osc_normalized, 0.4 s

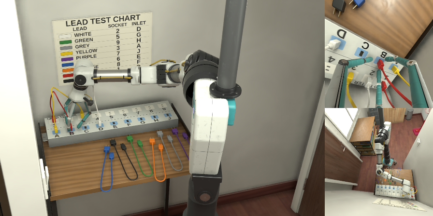R 566 -562 891, 23 8 -97, 91 34 24, 44, tips 0 -28 200, 24 14 200, -25 14 199. Base. Camera 118 1087 2116, 2 -83 -56, -100 -5 3

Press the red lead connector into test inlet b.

[0.001, 0.005, 0.008, 0.000, 0.000, 0.000, 0.83, 0.000, 0.101, 0.000, -0.090, -0.052, 0.001, 0.083, -0.051, -0.002, 0.000, 0.000, 0.000]
